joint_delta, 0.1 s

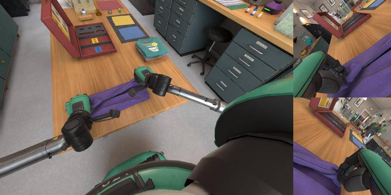R joints 12 49 -31 127 -2 -58 55, 492 -186 33, 35 0 -94, 94 4 35, 0, tips 16 46 122, 21 58 126, 4 53 124, -12 50 122, -28 52 109. L joints 58 43 -90 131 -8 -90 91, 430 66 41, 36 2 -93, -93 -4 -36, 0, tips 15 -50 120, 22 -59 127, 3 -52 125, -13 -48 122, -27 -50 110. Torso joints 228. Base. Head -25 50. Camera 129 -33 485, 47 -28 -84, -42 -90 6

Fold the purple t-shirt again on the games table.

R497501501501499501502500t505534478i499474488m501491495r500500500l500501500 L497499497498494500502500t506472481i497529486m502510494r500500500l500500500 B500500500
